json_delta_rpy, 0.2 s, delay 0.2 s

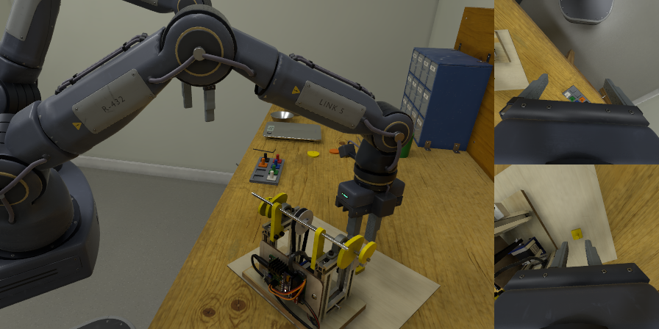R 578 -466 900, 0 0 -100, 99 -16 0, 32. L 443 -53 1062, 0 0 -100, 0 100 0, 110. Camera 112 -786 1308, 49 75 -44, 84 -54 1

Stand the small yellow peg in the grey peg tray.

{"right": {"position": {"x": 0.1, "y": -0.5, "z": -1.9}}}
